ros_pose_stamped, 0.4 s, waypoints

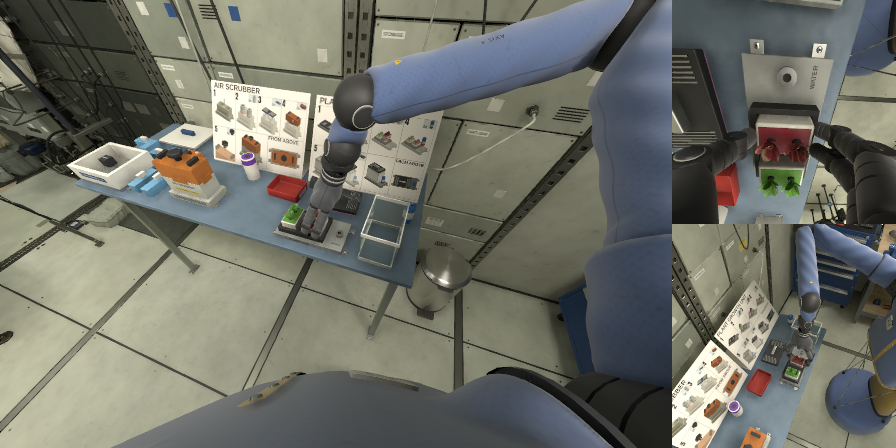R 572 42 64, 8 27 -96, -94 35 2, 69, tips 0 -46 177, 15 45 178, -15 45 178. Camera 132 -6 576, 64 -1 -77, -2 -100 0
pose: {position: {x: 0.5717, y: 0.0417, z: 0.0644}, orientation: {x: -0.563, y: 0.814, z: 0.088, w: 0.109}}
gripper: {position: 0.0691}
thumb: {thumb_x: 0.0000, thumb_y: -0.0463, thumb_z: 0.1767}
index: {index_x: 0.0152, index_y: 0.0452, index_z: 0.1783}
middle: {middle_x: -0.0152, middle_y: 0.0455, middle_z: 0.1781}

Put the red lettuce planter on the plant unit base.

pose: {position: {x: 0.5716, y: 0.0413, z: 0.0627}, orientation: {x: -0.563, y: 0.814, z: 0.087, w: 0.109}}
gripper: {position: 0.0895}
thumb: {thumb_x: 0.0000, thumb_y: -0.0572, thumb_z: 0.1767}
index: {index_x: 0.0152, index_y: 0.0580, index_z: 0.1782}
middle: {middle_x: -0.0152, middle_y: 0.0553, middle_z: 0.1780}
